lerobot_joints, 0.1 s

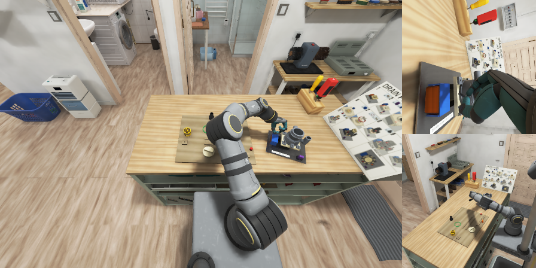R joints -30 60 -63 91 -5 49 55, 459 -254 92, -43 -28 -86, 28 -95 17, 0, tips 15 29 90, 16 45 92, 5 36 57. Torso joints 592. Base. Head 0 53. Camera 14 159 676, 60 0 -80, 0 -100 0
{"j1.pos": -29.6, "j2.pos": 60.2, "j3.pos": -62.9, "j4.pos": 90.8, "j5.pos": -4.8, "j6.pos": 49.1, "j7.pos": 55.1, "grip.pos": 0, "thumb_x.pos": 15.2, "thumb_y.pos": 28.6, "thumb_z.pos": 89.8, "index_x.pos": 15.7, "index_y.pos": 45.4, "index_z.pos": 91.5, "middle_x.pos": 5.4, "middle_y.pos": 36.4, "middle_z.pos": 57.5, "t1.pos": 591.8, "forward.pos": 0.0, "left.pos": 0.0, "turn_left.pos": 0.0, "pan.pos": -0.1, "tilt.pos": 52.9}

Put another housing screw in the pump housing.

{"j1.pos": -26.3, "j2.pos": 58.5, "j3.pos": -60.4, "j4.pos": 89.7, "j5.pos": -7.5, "j6.pos": 46.2, "j7.pos": 46.2, "grip.pos": 1, "thumb_x.pos": 14.5, "thumb_y.pos": 30.2, "thumb_z.pos": 88.9, "index_x.pos": 15.6, "index_y.pos": 42.9, "index_z.pos": 90.3, "middle_x.pos": 5.4, "middle_y.pos": 36.3, "middle_z.pos": 57.4, "t1.pos": 591.8, "forward.pos": 0.1, "left.pos": 0.0, "turn_left.pos": 0.0, "pan.pos": 0.1, "tilt.pos": 52.9}
